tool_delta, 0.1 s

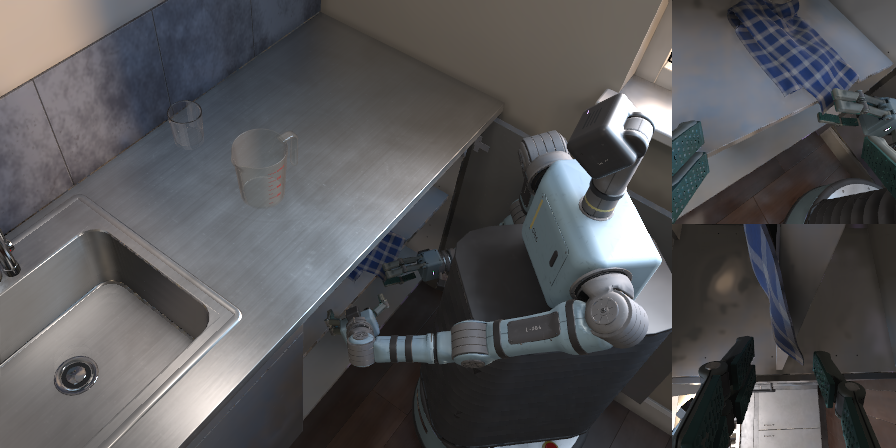R 213 1570 1070, -95 5 -30, 5 100 2, 50. L 110 1468 905, 0 57 82, 90 -36 25, 120. Camera 2090, 3 78 62, 100 -4 0

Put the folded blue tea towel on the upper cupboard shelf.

R509496497500500500500 L500500500
